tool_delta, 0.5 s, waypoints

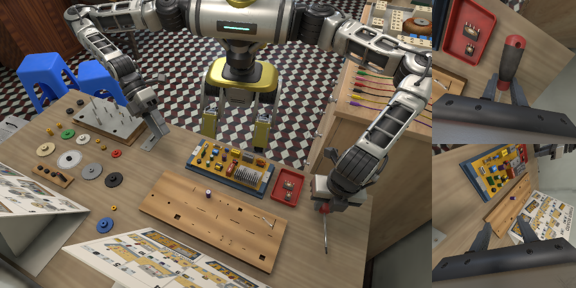R -170 550 499, 49 65 -58, 51 -75 -42, 55. L 272 640 307, 1 100 6, 98 0 -18, 27. Base. Camera 673, -2 77 64, 100 2 0

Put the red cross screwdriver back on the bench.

R500500501500500500500 L499505525500500500473 B500500500
